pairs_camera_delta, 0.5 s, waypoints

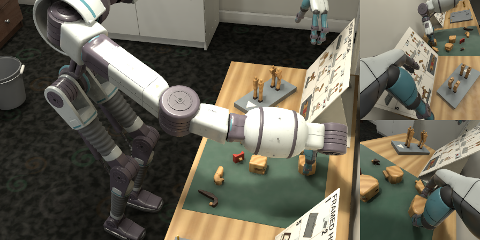R 417 136 1688, -7 73 68, 18 -66 73, 29, tips 21 24 153, 22 92 155, 9 54 82. L 473 -338 1905, -16 74 65, -29 -66 69, 119, tips 21 14 152, 30 -130 154, 6 -130 154. Camera 1290, -7 -75 -66

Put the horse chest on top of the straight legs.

R: position x=-2 y=-40 z=-15 rotation rx=-3.7 ry=+3.8 rz=-0.7 grip=-14 thumb thumb_x=+2 thumb_y=+27 thumb_z=-6 index index_x=+4 index_y=-27 index_z=-6 middle middle_x=+0 middle_y=+2 middle_z=-4 | L: position x=+0 y=+0 z=+0 thumb thumb_x=+0 thumb_y=+0 thumb_z=+0
